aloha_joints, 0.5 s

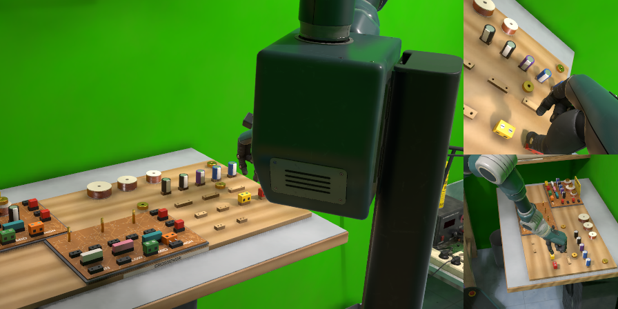R joints 2 113 -63 119 -5 -28 133, 304 -509 80, 1 0 -100, 84 -54 1, 14, tips 15 26 125, 15 67 126, 6 43 74, -10 40 66, -21 39 60. Torso joints 786. Base. Camera -150 931 705, 31 -88 -36, -94 -35 4
[0.031, 1.975, -1.101, 2.074, -0.089, -0.486, 2.320, 0.15, 0.015, 0.026, 0.125, 0.015, 0.067, 0.126, 0.006, 0.043, 0.074, -0.010, 0.040, 0.066, -0.021, 0.039, 0.060, 0.786, 0.000, 0.000, 0.000]

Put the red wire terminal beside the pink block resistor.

[0.168, 1.875, -1.324, 1.969, -0.312, -0.464, 2.436, 0.14, 0.015, 0.026, 0.125, 0.015, 0.066, 0.125, 0.006, 0.043, 0.074, -0.010, 0.040, 0.066, -0.021, 0.039, 0.060, 0.786, 0.000, 0.000, 0.000]
